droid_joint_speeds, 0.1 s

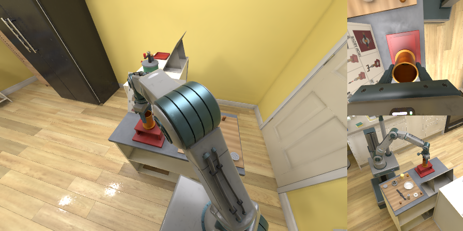R joints -74 32 -20 84 12 67 138, 336 486 980, 0 0 -100, -100 -8 0, 58. Torso joints 455. Camera -4 181 1465, 62 26 -74, 39 -92 0

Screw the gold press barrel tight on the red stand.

[0.01, -0.01, 0.01, 0.02, -0.01, -0.01, -0.02, 0.34, 0.000]
